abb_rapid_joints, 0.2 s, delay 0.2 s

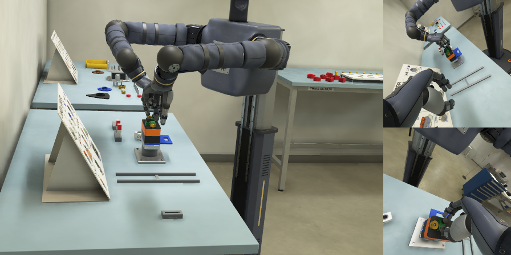R joints 92 29 -102 100 127 -67 -78, 397 -27 1012, 0 0 -100, -74 67 0, 22, tips 15 28 124, 24 65 125, 6 65 125, -10 40 66, -22 39 60. L joints 100 42 -105 56 138 -92 -98, 582 291 1088, 0 0 -100, 34 94 0, 26, tips 14 -26 124, 24 -67 125, 6 -67 125, -10 -40 66, -22 -39 60. Torso joints 760. Base. Camera 1465 1550 1490, -60 -76 -27, -79 60 8
T_ROB_R: MoveAbsJ [92.0,29.0,-102.0,100.4,126.8,-67.1,-78.1], vmax, fine, tool0;
T_ROB_R: g_MoveTo 21.6;
T_ROB_R: Set_thumb [14.7,28.3,124.2];
T_ROB_R: Set_index [23.5,64.7,125.3];
T_ROB_R: Set_middle [6.0,65.0,125.2];
T_ROB_R: Set_ring [-9.9,40.2,66.1];
T_ROB_R: Set_little [-21.5,38.6,59.5];
T_ROB_L: MoveAbsJ [99.7,42.3,-105.4,56.2,137.6,-91.5,-98.0], vmax, fine, tool0;
T_ROB_L: g_MoveTo 26.1;
T_ROB_L: Set_thumb [14.4,-26.2,124.0];
T_ROB_L: Set_index [23.7,-67.4,125.2];
T_ROB_L: Set_middle [6.1,-67.3,125.0];
T_ROB_L: Set_ring [-10.1,-40.0,65.8];
T_ROB_L: Set_little [-21.6,-38.7,59.8];
Set_torso [759.8];
Set_base [0.0,0.0,0.0];

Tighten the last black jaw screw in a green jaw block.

T_ROB_R: MoveAbsJ [91.7,28.5,-101.8,99.8,126.8,-68.0,-79.4], vmax, fine, tool0;
T_ROB_R: g_MoveTo 21.4;
T_ROB_R: Set_thumb [14.8,28.4,124.2];
T_ROB_R: Set_index [23.9,65.2,125.0];
T_ROB_R: Set_middle [6.0,64.8,125.1];
T_ROB_R: Set_little [-21.3,38.7,59.7];
T_ROB_L: MoveAbsJ [99.7,42.3,-105.5,56.3,137.6,-91.6,-98.0], vmax, fine, tool0;
T_ROB_L: g_MoveTo 26.3;
T_ROB_L: Set_thumb [14.3,-26.0,123.9];
T_ROB_L: Set_index [23.7,-67.3,125.2];
T_ROB_L: Set_middle [6.0,-66.8,125.2];
T_ROB_L: Set_ring [-10.2,-39.9,65.8];
T_ROB_L: Set_little [-21.4,-38.7,59.8];
Set_base [0.1,0.1,0.0];
